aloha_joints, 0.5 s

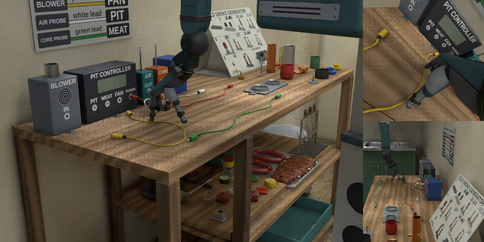R joints -20 66 111 -27 0, 496 173 818, -12 -4 -99, 93 33 -12, 71, tips 15 -12 123, 15 103 124, 6 43 74. Torso joints 803. Base. Camera -511 832 1192, 78 -55 -30, -58 -81 -2
[-0.346, 1.151, 1.937, -0.470, 0.003, 0.74, 0.015, -0.012, 0.123, 0.015, 0.103, 0.124, 0.006, 0.043, 0.074, 0.803, 0.000, 0.000, 0.000]

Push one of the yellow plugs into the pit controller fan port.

[-0.461, 1.147, 1.969, -0.494, 0.029, 0.76, 0.015, -0.012, 0.123, 0.015, 0.106, 0.124, 0.006, 0.043, 0.074, 0.803, 0.000, 0.000, 0.000]
